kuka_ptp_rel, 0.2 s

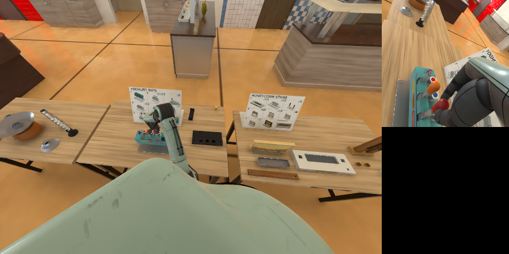R joints -73 20 113 19 -99 -23, 158 544 248, -1 -1 -100, -25 97 -1, 9, tips 19 35 148, 21 73 150, 8 54 76, -13 51 68. Torso joints 733. Base. Head 53 55. Camera 73 58 902, 34 46 -82, 80 -60 0

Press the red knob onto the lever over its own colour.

PTP_REL {A1 0.02, A2 -0.61, A3 -0.65, A4 -0.04, A5 1.19, A6 -0.41}
GRIP(0.0)
